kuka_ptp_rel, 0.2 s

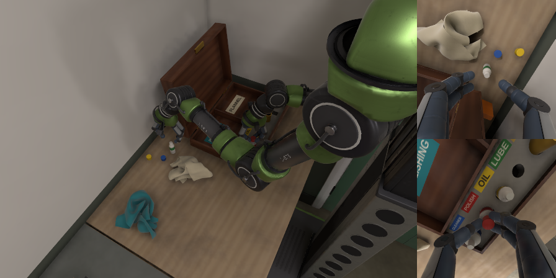R joints -24 -23 120 11 -61 162, 337 -87 76, -3 -3 -100, -77 -64 4, 9, tips 0 -13 144, 12 13 146, -12 13 145. L joints -19 18 81 -23 -66 -143, 615 77 105, 0 0 -100, 97 26 0, 42, tips 0 30 145, 12 -29 147, -12 -29 146. Torso joints 736. Base. Camera 114 593 983, 33 -52 -79, -87 -49 -3

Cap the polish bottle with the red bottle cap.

R: PTP_REL {A1 -0.03, A2 0.00, A3 0.65, A4 -0.09, A5 -0.63, A6 0.17}
R: GRIP(0.0)
L: GRIP(41.7)
